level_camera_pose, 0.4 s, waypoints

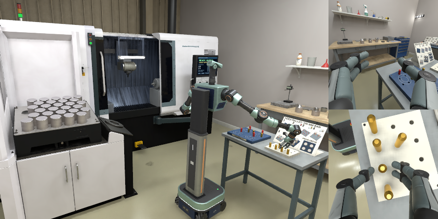R 1142 852 1938, -16 90 41, 93 0 36, 38, tips 0 -29 145, 12 27 147, -12 27 147. L 771 598 2704, 100 0 1, 1 1 -100, 66, tips 0 42 145, 12 -41 147, -12 -41 147. Base. Camera 926, 0 25 97, 100 -2 0
R786713734484590541593500536038t500500500i500500500m500500500 L693650926600500501501501400066t500500500i500500500m500500500 B500500500

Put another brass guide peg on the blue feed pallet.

R786715734485590541593500536039 L693649926600500501501501400067t500501500i500499500m500499500 B500499500
